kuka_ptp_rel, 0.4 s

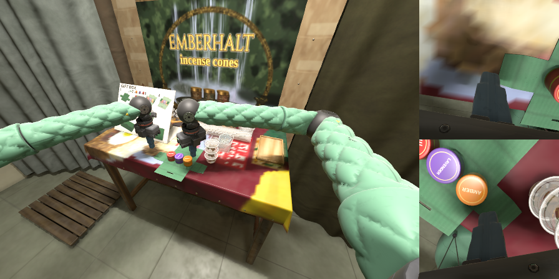R joints 84 38 -81 120 84 -97 61, 651 -65 82, 6 -1 -100, 34 -94 3, 0. L joints 87 38 -87 101 -93 91 -154, 793 127 56, 0 0 -100, -59 -81 0, 0. Torso joints 451. Camera 148 -20 507, 80 -19 -57, -23 -97 0

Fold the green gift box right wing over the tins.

R: PTP_REL {A1 -1.07, A2 4.05, A3 0.64, A4 6.90, A5 -3.77, A6 -2.35, A7 28.88}
R: GRIP(0.1)
